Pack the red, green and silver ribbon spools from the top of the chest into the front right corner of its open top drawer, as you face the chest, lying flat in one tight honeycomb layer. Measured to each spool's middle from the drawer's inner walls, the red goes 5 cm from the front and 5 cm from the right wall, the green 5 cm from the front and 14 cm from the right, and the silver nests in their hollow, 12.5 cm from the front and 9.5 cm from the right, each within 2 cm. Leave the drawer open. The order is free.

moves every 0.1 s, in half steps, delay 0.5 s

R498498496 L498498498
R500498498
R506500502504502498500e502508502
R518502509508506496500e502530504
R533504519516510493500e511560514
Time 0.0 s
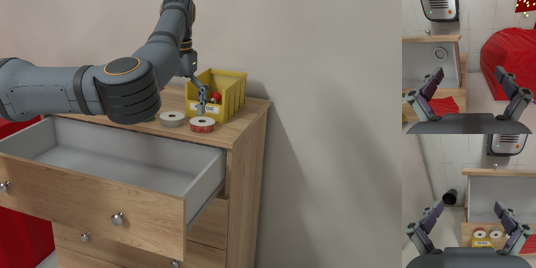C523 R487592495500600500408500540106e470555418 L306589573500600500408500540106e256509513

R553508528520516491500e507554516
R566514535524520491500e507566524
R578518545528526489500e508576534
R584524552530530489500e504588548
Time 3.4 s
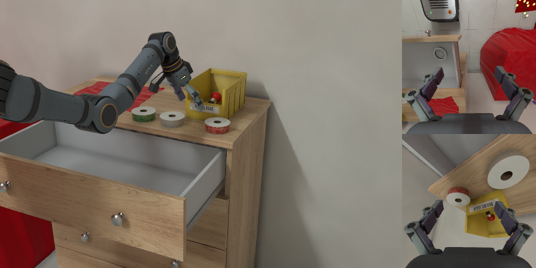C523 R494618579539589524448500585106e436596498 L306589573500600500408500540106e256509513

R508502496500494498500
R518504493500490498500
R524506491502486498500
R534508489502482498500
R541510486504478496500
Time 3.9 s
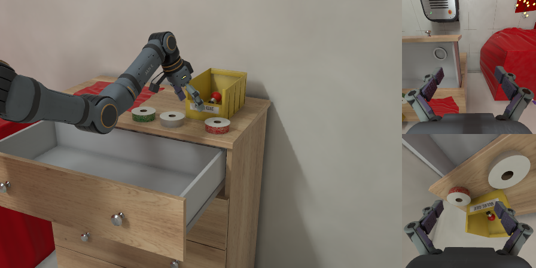C523 R495618579539589524448500585106e436596498 L306589573500600500408500540106e256509513

R547512486504474496500
R549514486504474496500
R550520492504476498500
R546528498504480498500
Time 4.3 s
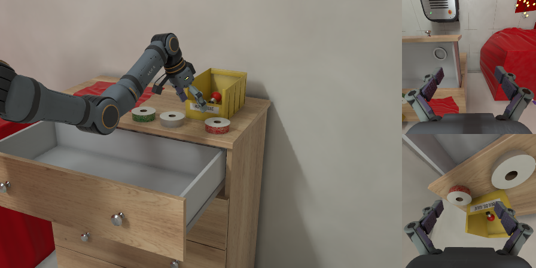C523 R497618578538589526444500583106e438596497 L306589573500600500408500540106e256509513

R538536504502486498500
R526542509502492498500
R519542515
R515540515
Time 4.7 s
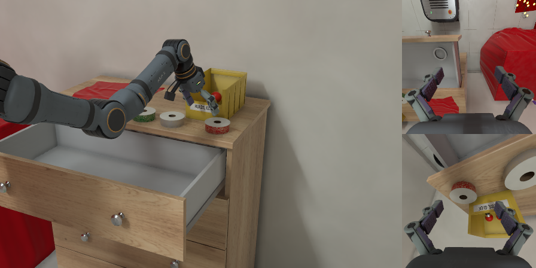C523 R505621576536588532432500574106e442597493 L306589573500600500408500540106e256509513

R511532516
R508526510
R504516506
R502512502
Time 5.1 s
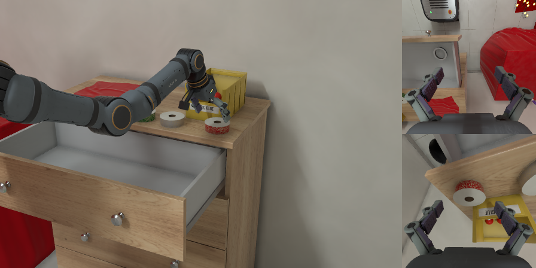C523 R512627577533587537425500567106e446594492 L306589573500600500408500540106e256509513

hold
hold
hold
hold
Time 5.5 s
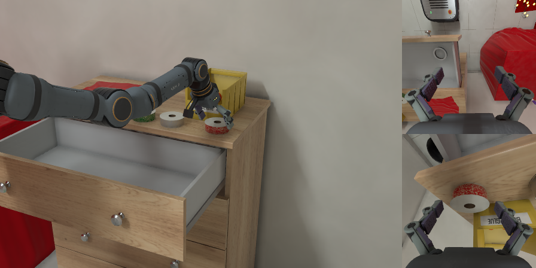C523 R515634580533587537425500566106e446589494 L306589573500600500408500540106e256509513

hold
hold
hold
R496496496
hold
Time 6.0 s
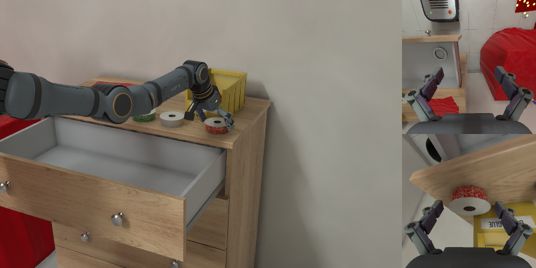C523 R515635581533587537425500567106e446588495 L306589573500600500408500540106e256509513

hold
R498498496
hold
R498498496500500500471
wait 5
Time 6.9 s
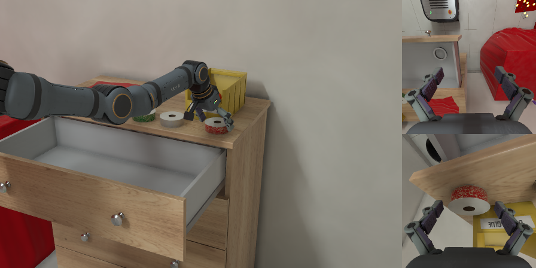C523 R515635581533587537425500567106e446588495 L306589573500600500408500540106e256509513

hold
hold
R500498496500500500493
hold
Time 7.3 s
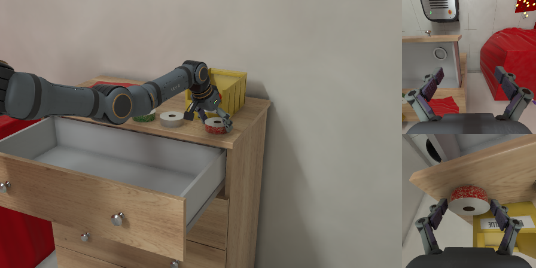C523 R515635581533587537425500567085e446588495 L306589573500600500408500540106e256509513

hold
R498498496
R498498496500500500504
hold
hold
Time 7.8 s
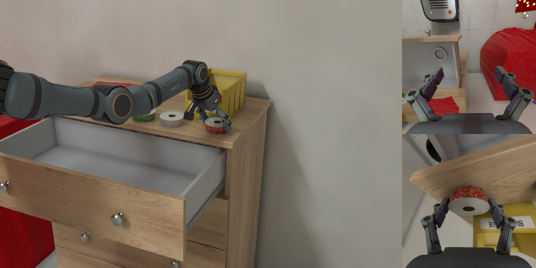C523 R515635581533587537425500567082e446588495 L306589573500600500408500540106e256509513

hold
hold
R498492496 L498494498
R498480496e500476502 L498480498e506478504
R498464498e500458502 L498464498e506462504
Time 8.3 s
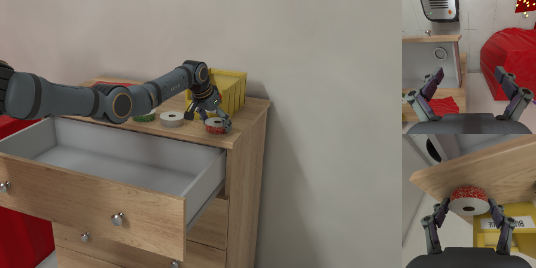C523 R515635581534587537425500567082e446588495 L306589573500600500408500540106e256509513

R498452496e500446502 L500454496e506450504
R498458494e500454502 L498462494e506458504
Re500470502 L498478496e506474504
R498490496
L500498498
hold
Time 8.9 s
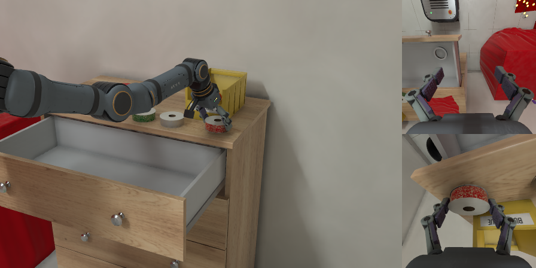C523 R515633581533587537425500566082e446585495 L306587574500600500408500540106e256507513

hold
hold
R493494488
R487494483500504500500
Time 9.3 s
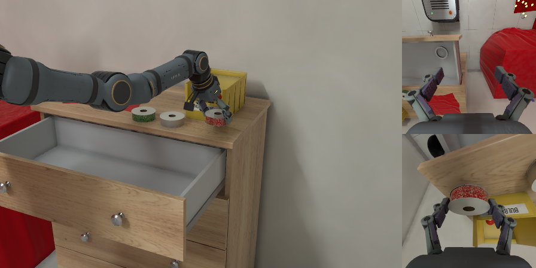C523 R515628581533587537425500566082e446580495 L306582573500600500408500540106e256502513

R477492471500508502500 L498498498
R468490463500512502500
R456488450498516502500
R445486440498520502500
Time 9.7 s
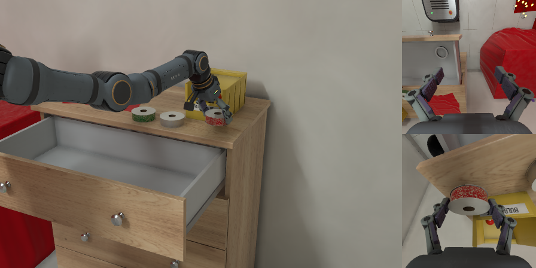C523 R515628581533587537425500566082e446580495 L306582573500600500408500540106e256502513

R437490433496526504500
R435494427496530504500
R435502427496532504500
R437510429496536504500
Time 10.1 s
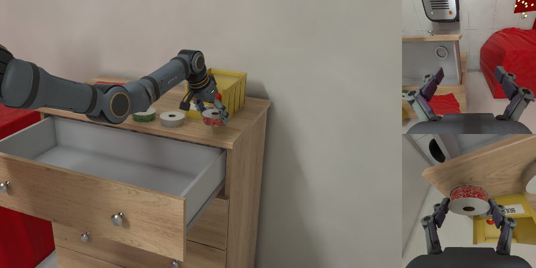C523 R512627577534587536428500569082e445589491 L306582573500600500408500540106e256502513

R443518436496538504500
R453526444498542504500
R464532454498542504500
R470538463498542502500
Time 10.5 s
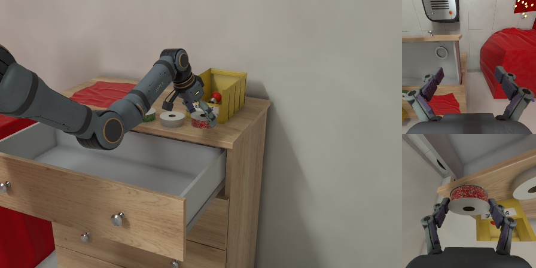C523 R502625567538587530438500579082e441602483 L306582573500600500408500540106e256501513

R477540469498542502500
R479542473498542500500
R481542475500542500500
R483544477500542500500
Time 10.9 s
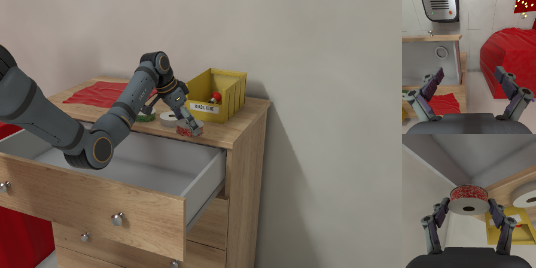C523 R492627556542588521457500590082e435610477 L306582573500600500408500540106e256501513

R485542477500542500500
R485544477500542500500
R485544477500542500500
R485546479500542500500
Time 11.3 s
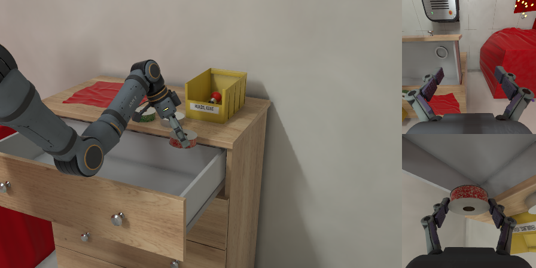C523 R488634551545589510478500597082e430614476 L306582573500600500408500540106e256501513

R487546479500540500500
R487544479500540500500
R487542477500540500500
R487542477500542500500
